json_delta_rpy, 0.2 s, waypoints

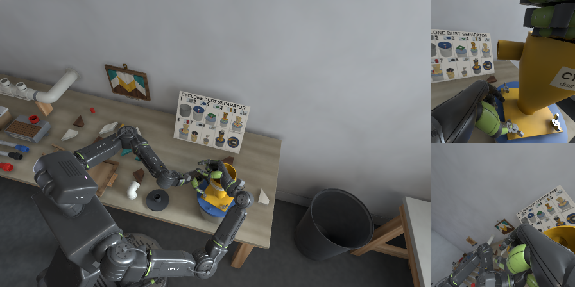R 470 -132 391, -60 80 -6, 79 60 6, 5, tips 15 32 125, 15 61 126, 6 43 74, -10 40 67, -22 38 61. L 503 -140 188, 28 -63 -73, -91 -42 1, 27, tips 11 -17 124, 15 -74 126, 7 -43 74, -10 -40 66, -22 -39 60. Base. Camera 71 -547 1314, 46 40 -80, 73 -68 7

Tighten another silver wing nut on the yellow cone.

{"right": {"position": {"x": -0.6, "y": 4.6, "z": -17.1}, "rotation": {"roll": 1.5, "pitch": 4.9, "yaw": 0.9}, "thumb": {"thumb_x": -0.2, "thumb_y": -0.5, "thumb_z": -0.6}, "index": {"index_x": -0.3, "index_y": -0.1, "index_z": 0.0}, "middle": {"middle_x": -0.1, "middle_y": -0.2, "middle_z": 0.4}, "ring": {"ring_x": 0.1, "ring_y": -0.1, "ring_z": -1.1}, "little": {"little_x": -2.1, "little_y": 0.1, "little_z": 1.5}}, "left": {"position": {"x": 13.9, "y": -6.2, "z": -1.1}, "rotation": {"roll": -0.3, "pitch": -0.8, "yaw": 1.6}, "grip": 0.13, "thumb": {"thumb_x": 22.0, "thumb_y": -28.0, "thumb_z": -7.0}, "index": {"index_x": 0.0, "index_y": 0.7, "index_z": 0.0}, "middle": {"middle_x": 0.0, "middle_y": 0.1, "middle_z": 0.0}, "ring": {"ring_x": -0.1, "ring_y": -0.1, "ring_z": 0.0}, "little": {"little_x": 0.5, "little_y": 0.3, "little_z": 0.6}}}
